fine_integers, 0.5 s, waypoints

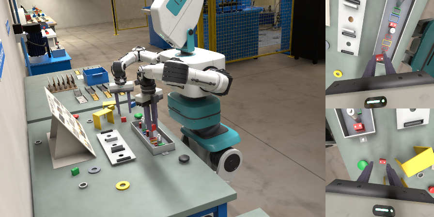R 287 -339 913, 0 0 -100, 92 -39 0, 50. L 296 53 969, 0 0 -100, -95 -32 0, 27. Base. Camera 851 1341 1606, -40 -84 -37, -89 46 -8
28739,-33901,91301,26179,17351,-35,4997,29630,5331,96869,25541,-18262,-22,2696,0,0,0

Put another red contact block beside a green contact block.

28748,-33904,91302,26183,17353,-30,4997,26738,3732,93564,21745,-22652,36,1597,-5,1,3
